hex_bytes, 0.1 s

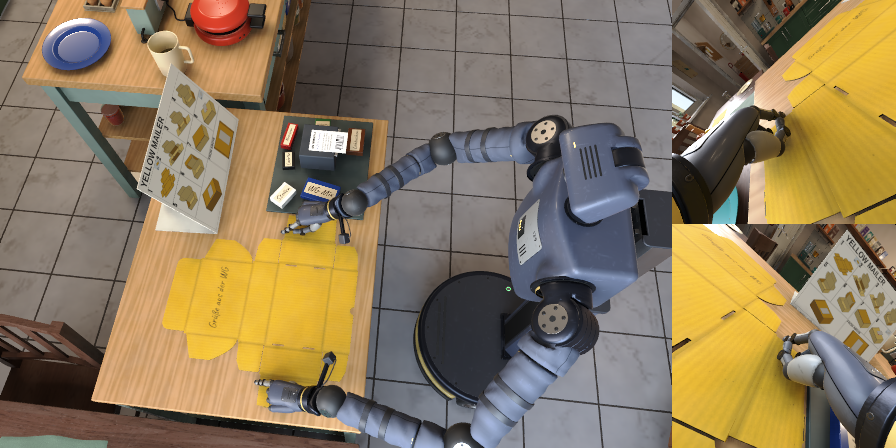R -132 1452 667, -25 97 1, -97 -25 5, 0, tips 33 78 94, 28 110 122, 5 40 64, -10 38 59, -22 37 54. L -187 1451 194, -25 97 5, 95 25 -17, 0, tips 33 -78 94, 29 -110 122, 5 -40 64, -10 -38 59, -22 -38 54. Base. Camera 2304, -2 90 43, 100 3 0

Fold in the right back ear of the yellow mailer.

80578C7E8800800800FFF80080080080080080080080080080080080080080080080986F7DA800800800FFF800800800800800800800800800800800800800800800800800800
